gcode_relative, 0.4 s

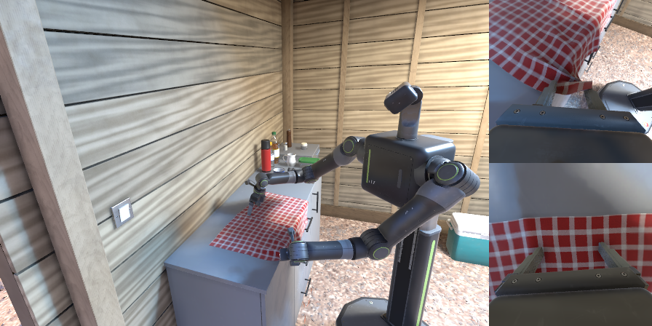R 500 -586 16, 19 -24 -95, -78 -63 0, 110. L 535 -110 25, -23 -70 -67, -94 33 -2, 55. Camera 1047 769 830, -33 -88 -34, -93 37 -6

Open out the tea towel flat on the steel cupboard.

G4 P0
